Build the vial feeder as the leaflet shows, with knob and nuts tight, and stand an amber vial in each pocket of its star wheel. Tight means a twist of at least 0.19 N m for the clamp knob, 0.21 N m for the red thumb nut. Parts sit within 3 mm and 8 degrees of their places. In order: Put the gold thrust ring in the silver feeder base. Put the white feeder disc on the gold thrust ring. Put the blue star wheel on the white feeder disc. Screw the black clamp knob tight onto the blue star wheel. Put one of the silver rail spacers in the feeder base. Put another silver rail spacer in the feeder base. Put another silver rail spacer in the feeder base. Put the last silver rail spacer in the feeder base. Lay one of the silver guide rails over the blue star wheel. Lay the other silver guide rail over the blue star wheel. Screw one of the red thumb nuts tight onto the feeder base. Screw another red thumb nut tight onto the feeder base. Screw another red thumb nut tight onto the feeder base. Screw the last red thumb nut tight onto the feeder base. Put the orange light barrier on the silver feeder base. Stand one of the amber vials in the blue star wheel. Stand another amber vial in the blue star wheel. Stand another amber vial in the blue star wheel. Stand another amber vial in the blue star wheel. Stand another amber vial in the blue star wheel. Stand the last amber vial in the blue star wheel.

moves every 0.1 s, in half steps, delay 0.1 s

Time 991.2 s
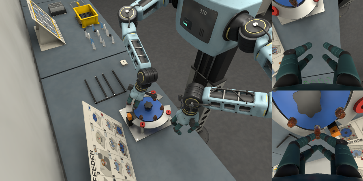C549 R487694398467594507480500402008t518489630i519512631m481506630r481494630e487614461 L545682352500600499598500520028t519522631i519478632m481478631r481522631e616606330

hold
R499500503
hold
hold
hold
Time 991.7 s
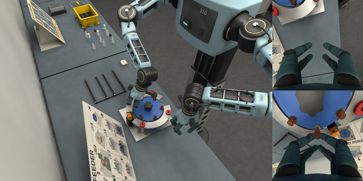C549 R487694398467594506484500401008t518489630i519512631m481506630r481494630e486613462 L545682352500600499598500520028t519522631i519478632m481478631r481522631e616606330

hold
R499502503
hold
R499504503
hold
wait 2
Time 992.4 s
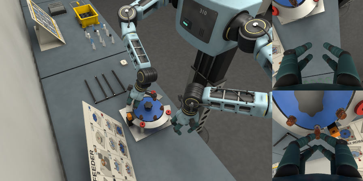C549 R487695397467594506484500401008t518489630i519512631m481506630r481494630e486613461 L545682352500600499598500520028t519522631i519478632m481478631r481522631e616606330

hold
Ri500491497
R502500504
R502502504
hold
hold
R501500502
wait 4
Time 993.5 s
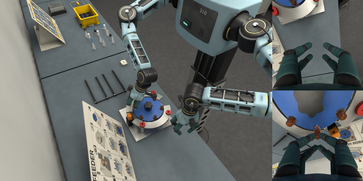C549 R487696397467594506484500401007t518488630i519512631m481506630r481494630e487614461 L545682352500600499598500520028t519522631i519478632m481478631r481522631e616606330

R499500503
hold
R500502504
hold
R502502504
R502502504
R502504504
R502504504
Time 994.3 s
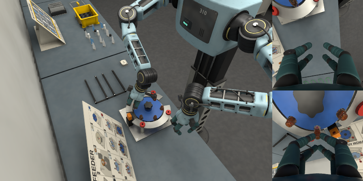C549 R487696398467594506484500401007t518488630i519512631m481506630r481494630e487614461 L545682352500600499598500520028t519522631i519478632m481478631r481522631e616606330

R502504504
R502506504
R500506504
R500508504
R499508503
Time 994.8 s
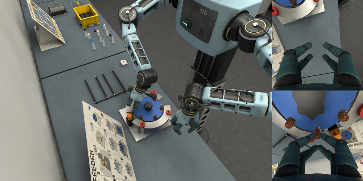C549 R487697398467594506484500401007t518488630i519512631m481506630r481494630e487614461 L545682352500600499598500520028t519522631i519478632m481478631r481522631e616606330

R501508502
R501506502
R502506504
R502506504
R504508503
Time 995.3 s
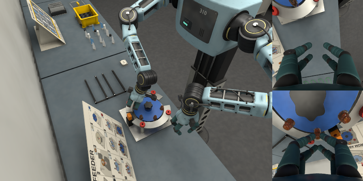C549 R487699398467594506484500401007t518488630i519512631m481506630r481494630e487615461 L545682352500600499598500520028t519522631i519478632m481478631r481522631e616606330

R504508503
R502506504t501504499i499491496
R499506503i499491496
R499504503i499491496
R499504503i499492497
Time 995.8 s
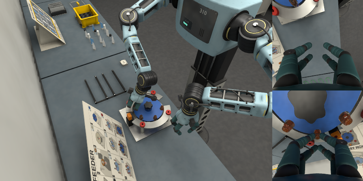C549 R487700398467594506484500401007t519488631i519511630m481506630r481494630e488616461 L545682352500600499598500520028t519522631i519478632m481478631r481522631e616606330

R502498504
hold
hold
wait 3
Rt500503500i499496499m500497499r500503499
Rt500501500i500499500m500499500r500501500
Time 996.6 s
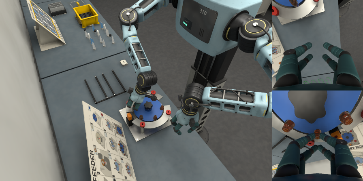C549 R487700398467594506484500401007t519488631i519511631m481506630r481494630e488616461 L545682352500600499598500520028t519522631i519478632m481478631r481522631e616606330

Rt500498500i500502500m500502500r500498500
Rt500496500i500504500m500504500r500496500
Rt500490500i500509500m500512500r500487500
Rt500489500i500511500m500513501r500487501
Rt500494500i500507500r500489501
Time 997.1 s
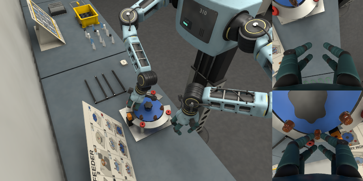C549 R487700398467594506484500401016t519483631i519516631m481511630r481490631e488616461 L545682352500600499598500520028t519522631i519478632m481478631r481522631e616606330

Rt500499500i500503500m500506500r500494500
Rm500503500
hold
Rr500499500
R501498502
R501496502
R501490502
R501484502
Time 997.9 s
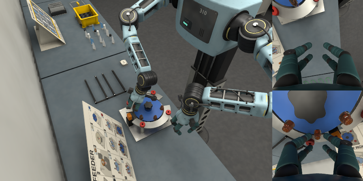C549 R487700398467594506484500401028t519478631i519522631m481522631r481479631e488616461 L545682352500600499598500520028t519522631i519478632m481478631r481522631e616606330

R499474503
R497472504
hold
R499488503
hold
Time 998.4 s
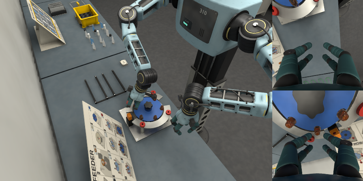C549 R487696398467594506484500401028t519478631i519522631m481522631r481478631e487614461 L545682352500600499598500520028t519522631i519478632m481478631r481522631e616606330

hold
hold
R504488503 L505498502t500504500i500496500m500496500r500504500
R506476504500502500500 L509496500t500516500i500484500m500484500r500516500
R511460504498504501500 L518494495t500527500i500473500m500472500r500528500
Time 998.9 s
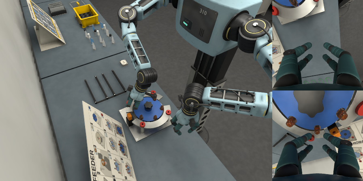C549 R487695398467594506484500401028t519478631i519522631m481522631r481478631e487614461 L545682352500600499598500520031t519524631i519476632m481477632r481523631e616606330

R513448504497508499500 L524490495t500535500i500464500m500464500r500536500
R519444506496514497500 L531488491t500530500i500470500m500470500r500529500
R522446509495520494500 L535486489t500519499i500479498m500479498r500521498
R526452512494524492500 L538484487m500489498
R530458514493526490500 L540484486m500495499r500506499
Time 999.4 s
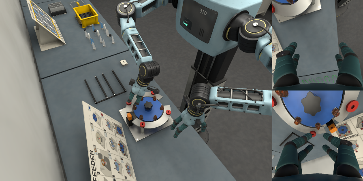C549 R490686398469595506476498403028t519478631i519522631m481522631r481478631e485609462 L551680350500600499598501520111t519565631i519437632m481438632r481562632e621603331

R530462516492528488500 L540484486
R529462517494528488500 L542484486
R528460515494528488500 L544482485i500499500
R527460513494530488500 L544482485
R527460513495530489500 L544482485
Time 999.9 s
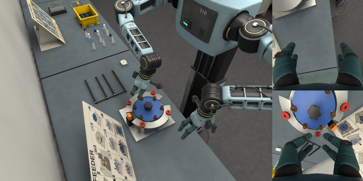C549 R496678401478597506459496409028t519478631i519522631m481522631r481478631e483607465 L558677347499600499598501520112t519566631i519434631m481434631r481566631e630599334

R530462514496530488500 L543484487
R531464513496528488500 L541486488
R531466513496528488500 L541486488
R530466514496528488500 L538486487
R526468512497526490500 L535486489
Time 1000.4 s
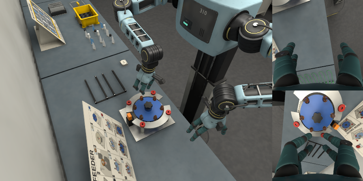C549 R502671403486599506441497419028t519478631i519522631m481522631r481478631e481606468 L567674343500600499598501520112t519566631i519434631m481434631r481566631e638594339

R522472512498522492500 L529488490
R517476507499518494500 L523488493
R513482507499514494500 L518490495
R509488504 L513492495
R504492504499506498500
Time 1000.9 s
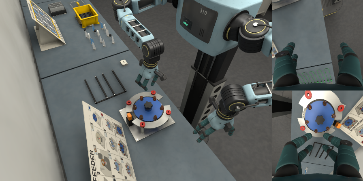C549 R507666404492600506430499428028t519478631i519522631m481522631r481478631e480605469 L572672341500600499598500520112t519566631i519434631m481434631r481566631e644591343

hold
R502498504
hold
hold
R495500516t500494500i500505500m500506500r500494500
R488500529499502498500t500482500i500517500m500518500r500482500
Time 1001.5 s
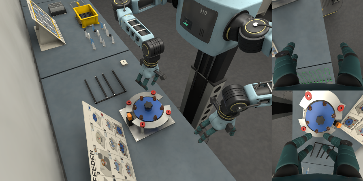C549 R507666404493600506429499429028t519478631i519522631m481522631r481478631e480605469 L572672341500600499598500520112t519566631i519434631m481434631r481566631e644590344

R474502551t500471500i500528500m500529500r500471500
R465502572496504497500t500465500i500537500m500537500r500463500
R457504591496506497500t500473500i500530500m500530500r500470500
R452504605496508497500i500520499m500520499r500480499
R447504612498508496500t500493499
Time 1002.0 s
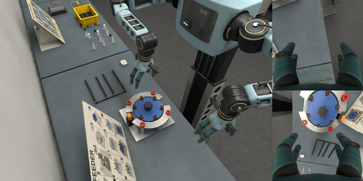C549 R501666416494600504427499431106t519438632i519560632m481560632r481440632e476605480 L572672341500600499598500520112t519566631i519434631m481434631r481566631e644590344

R444502616498508496500
R443502614498508496500
R445500613498508496500
R445498613498510496500
R443496614498510496500
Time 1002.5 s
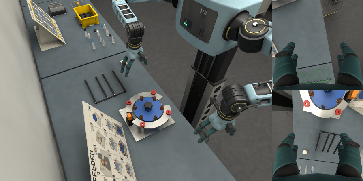C549 R491667437497600502424499435112t519434631i519566631m481566631r481434631e474605506 L572672341500600499598500520112t519566631i519434631m481434631r481566631e644590344

R445496617498510496500
R446496619498508496500
R449498613496508497500
R451502603
R459504588499506498500
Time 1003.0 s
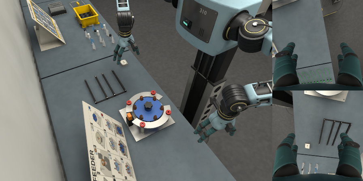C549 R480667460499600499420499440112t519434631i519566631m481566631r481434631e482602532 L572672341500600499598500520112t519566631i519434631m481434631r481566631e644590344

R465504573 L501500502
R474502556500504500500
R484500539500504500500
R491500522
R497498513
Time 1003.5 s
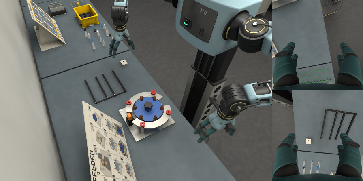C549 R474667471500600498419499442112t519434631i519566631m481566631r481434631e491601545 L572672341500600499598500520112t519566631i519434631m481434631r481566631e644590344

hold
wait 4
R502500499
hold
hold
hold
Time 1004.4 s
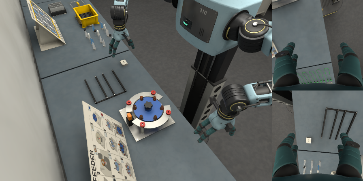C549 R474667473500600499418499443112t519434631i519566631m481566631r481434631e491601545 L572672341500600499598500520112t519566631i519434631m481434631r481566631e644590344

hold
hold
hold
hold
hold
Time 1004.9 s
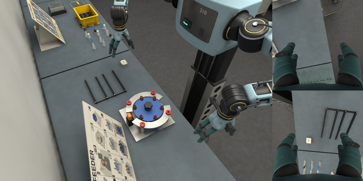C549 R474667473500600499418499443112t519434631i519566631m481566631r481434631e491601545 L572672341500600499598500520112t519566631i519434631m481434631r481566631e644590344

hold
hold
hold
hold
hold
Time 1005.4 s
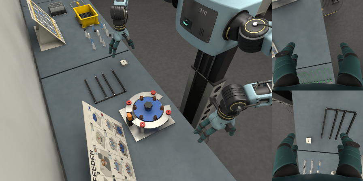C549 R474667473500600499418499443112t519434631i519566631m481566631r481434631e491601545 L572672341500600499598500520112t519566631i519434631m481434631r481566631e644590344

done
